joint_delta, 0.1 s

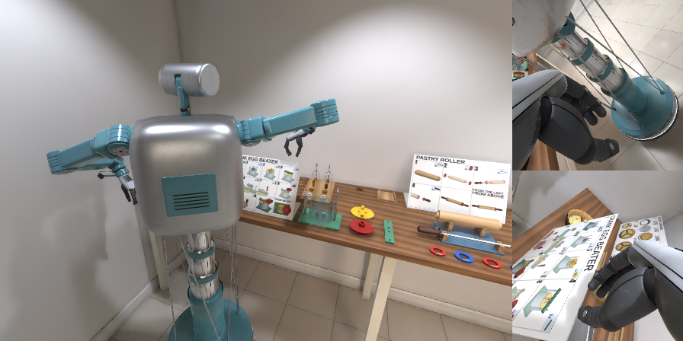R joints 61 127 -73 112 142 -63 -79, 217 -499 1170, 1 0 -100, 63 78 0, 24, tips 15 28 125, 21 67 126, 4 66 125. L joints 42 67 -62 98 105 -83 -111, 299 338 949, 1 0 -100, 67 74 1, 33, tips 15 -23 125, 21 -71 126, 4 -71 125. Torso joints 437. Base. Camera -954 -71 1585, 91 -18 -38, -20 -98 -1

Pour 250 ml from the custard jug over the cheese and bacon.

R501501499501500501499501t500500500m500500500 L501499500499500499500500t500500500i500501500m500500500 B500497534
